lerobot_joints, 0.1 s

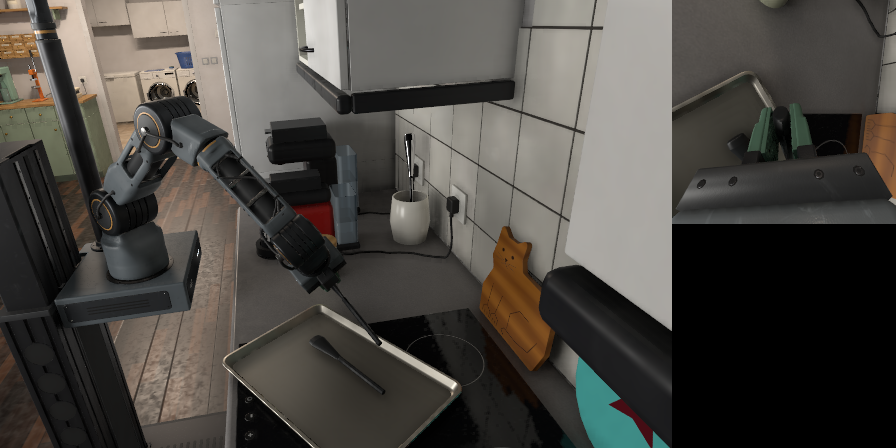R joints 44 42 86 41 69 5, 497 -259 128, 31 55 -77, 85 20 49, 17. Torso joints 595. Camera 399 -1062 619, 14 90 -41, 98 -18 -6
{"j1.pos": 43.8, "j2.pos": 41.8, "j3.pos": 86.1, "j4.pos": 41.0, "j5.pos": 69.2, "j6.pos": 4.7, "grip.pos": 18, "t1.pos": 594.6}

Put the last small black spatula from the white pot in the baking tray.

{"j1.pos": 47.1, "j2.pos": 41.8, "j3.pos": 85.6, "j4.pos": 30.3, "j5.pos": 68.4, "j6.pos": 3.3, "grip.pos": 0, "t1.pos": 594.6}
